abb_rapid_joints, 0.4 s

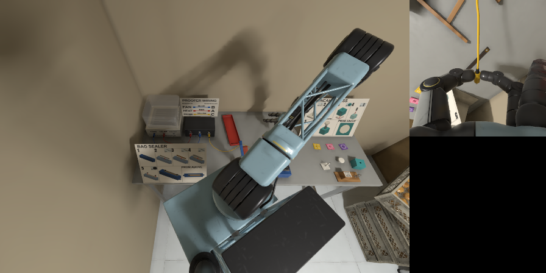R joints 79 59 9 100 -8 17 -74, 295 -643 135, 11 -5 -99, 99 14 10, 8, tips 0 -17 158, 30 118 163, 0 14 160, -30 124 157. Torso joints 806. Base. Head -32 57. Camera -1 166 1094, 46 -28 -84, -52 -85 0
MoveAbsJ [78.7,58.8,8.8,99.5,-8.2,17.4,-74.5], vmax, fine, tool0;
g_MoveTo 7.8;
Set_thumb [0.0,-17.3,157.7];
Set_index [30.3,117.6,163.2];
Set_middle [0.0,13.8,160.1];
Set_ring [-30.3,123.9,157.4];
Set_torso [806.3];
Set_base [0.0,0.0,0.0];
Set_head [-31.6,57.3];

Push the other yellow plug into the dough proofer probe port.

MoveAbsJ [79.8,53.5,13.1,106.3,-8.6,17.1,-76.4], vmax, fine, tool0;
g_MoveTo 0.0;
Set_thumb [0.0,-12.1,155.6];
Set_index [30.3,122.2,159.0];
Set_middle [0.0,4.7,155.8];
Set_ring [-30.3,123.9,157.3];
